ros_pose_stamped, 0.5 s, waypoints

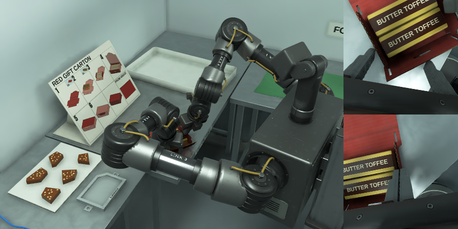R 490 -64 51, 39 -15 -91, -41 -91 -3, 1. L 498 58 39, 24 -35 -91, -90 -44 -7, 90. Base. Camera -154 959 1023, 46 -66 -59, -82 -57 -1
right_pose: {position: {x: 0.4900, y: -0.0644, z: 0.0512}, orientation: {x: 0.954, y: -0.208, z: 0.214, w: 0.033}}
right_gripper: {position: 0.0007}
left_pose: {position: {x: 0.4984, y: 0.0575, z: 0.0393}, orientation: {x: 0.824, y: -0.524, z: 0.200, w: 0.086}}
left_gripper: {position: 0.0904}
base: {forward: 0.0000, left: 0.0000, turn_left: 0.000}

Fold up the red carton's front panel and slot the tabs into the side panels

right_pose: {position: {x: 0.4892, y: -0.0628, z: 0.0491}, orientation: {x: 0.955, y: -0.204, z: 0.214, w: 0.032}}
right_gripper: {position: 0.0003}
left_pose: {position: {x: 0.5014, y: 0.0568, z: 0.0399}, orientation: {x: 0.825, y: -0.522, z: 0.193, w: 0.096}}
left_gripper: {position: 0.0902}
base: {forward: -0.0002, left: 0.0000, turn_left: 0.000}
